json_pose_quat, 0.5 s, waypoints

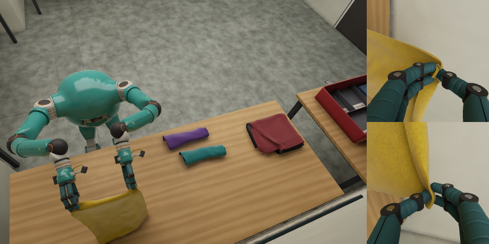R 771 -111 1198, 94 4 -34, 34 -14 93, 0, tips 0 -3 142, 12 12 147, -12 14 145. L 771 105 1199, 94 -5 -34, 34 13 93, 0, tips 0 20 144, 12 5 143, -12 4 144. Base. Camera 1095 111 2130, -48 27 -83, 37 92 8
{"right": {"position": [0.771, -0.111, 1.198], "rotation": [0.366, 0.608, 0.546, 0.445], "gripper": 0.000, "thumb": [0.000, -0.003, 0.142], "index": [0.012, 0.012, 0.147], "middle": [-0.012, 0.014, 0.145]}, "left": {"position": [0.771, 0.105, 1.199], "rotation": [0.445, 0.553, 0.604, 0.363], "gripper": 0.000, "thumb": [0.000, 0.020, 0.144], "index": [0.012, 0.005, 0.143], "middle": [-0.012, 0.004, 0.144]}, "base": [0.000, 0.000, 0.000]}

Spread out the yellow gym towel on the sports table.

{"right": {"position": [0.775, -0.111, 1.195], "rotation": [0.365, 0.609, 0.547, 0.444], "thumb": [0.000, 0.019, 0.128], "index": [0.012, -0.012, 0.135], "middle": [-0.012, -0.006, 0.136]}, "left": {"position": [0.775, 0.105, 1.196], "rotation": [0.444, 0.553, 0.605, 0.362], "thumb": [0.000, -0.005, 0.132], "index": [0.012, 0.019, 0.134], "middle": [-0.012, 0.022, 0.133]}, "base": [-0.001, 0.000, -0.001]}
